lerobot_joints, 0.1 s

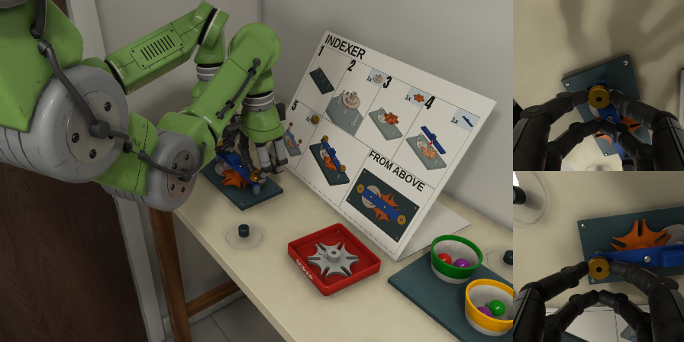R joints -30 13 19 74 132 128 80, 500 31 58, 7 -1 -100, 11 99 0, 19, tips 18 -17 146, 18 19 146, -18 5 142, -18 -6 142. L joints 1 -7 40 73 135 139 -74, 476 169 59, -5 -13 -99, 93 -38 0, 19, tips 19 18 146, 18 -18 146, -18 -5 142, -18 6 142. Torso joints 825. Base. Camera 63 -575 569, 47 68 -56, 82 -58 -1
{"right_j1.pos": -30.1, "right_j2.pos": 12.9, "right_j3.pos": 18.7, "right_j4.pos": 74.0, "right_j5.pos": 131.8, "right_j6.pos": 127.7, "right_j7.pos": 80.1, "right_grip.pos": 15, "right_thumb_x.pos": 18.2, "right_thumb_y.pos": -16.8, "right_thumb_z.pos": 146.1, "right_index_x.pos": 18.4, "right_index_y.pos": 18.7, "right_index_z.pos": 145.8, "right_middle_x.pos": -18.4, "right_middle_y.pos": 5.3, "right_middle_z.pos": 142.5, "right_ring_x.pos": -18.4, "right_ring_y.pos": -6.1, "right_ring_z.pos": 142.5, "left_j1.pos": 0.6, "left_j2.pos": -6.7, "left_j3.pos": 39.5, "left_j4.pos": 72.7, "left_j5.pos": 135.0, "left_j6.pos": 138.7, "left_j7.pos": -73.6, "left_grip.pos": 15, "left_thumb_x.pos": 18.5, "left_thumb_y.pos": 17.8, "left_thumb_z.pos": 146.4, "left_index_x.pos": 18.4, "left_index_y.pos": -17.7, "left_index_z.pos": 146.2, "left_middle_x.pos": -18.4, "left_middle_y.pos": -5.0, "left_middle_z.pos": 142.1, "left_ring_x.pos": -18.4, "left_ring_y.pos": 6.4, "left_ring_z.pos": 142.5, "t1.pos": 825.1, "forward.pos": 0.0, "left.pos": 0.0, "turn_left.pos": 0.0}

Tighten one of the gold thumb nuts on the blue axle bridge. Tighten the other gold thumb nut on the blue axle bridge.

{"right_j1.pos": -30.2, "right_j2.pos": 13.9, "right_j3.pos": 16.7, "right_j4.pos": 75.3, "right_j5.pos": 128.0, "right_j6.pos": 131.2, "right_j7.pos": 108.1, "right_grip.pos": 4, "right_thumb_x.pos": 18.5, "right_thumb_y.pos": -1.9, "right_thumb_z.pos": 140.0, "right_index_x.pos": 18.4, "right_index_y.pos": -1.3, "right_index_z.pos": 138.2, "right_middle_x.pos": -18.4, "right_middle_y.pos": -4.7, "right_middle_z.pos": 137.7, "right_ring_x.pos": -18.4, "right_ring_y.pos": 3.4, "right_ring_z.pos": 137.3, "left_j1.pos": -0.2, "left_j2.pos": -8.3, "left_j3.pos": 46.3, "left_j4.pos": 65.2, "left_j5.pos": 130.8, "left_j6.pos": 140.8, "left_j7.pos": -105.1, "left_grip.pos": 4, "left_thumb_x.pos": 18.5, "left_thumb_y.pos": 2.6, "left_thumb_z.pos": 140.1, "left_index_x.pos": 18.4, "left_index_y.pos": 3.7, "left_index_z.pos": 137.1, "left_middle_x.pos": -18.4, "left_middle_y.pos": 4.4, "left_middle_z.pos": 137.8, "left_ring_x.pos": -18.4, "left_ring_y.pos": -2.3, "left_ring_z.pos": 138.1, "t1.pos": 825.2, "forward.pos": -0.1, "left.pos": 0.1, "turn_left.pos": 0.0}
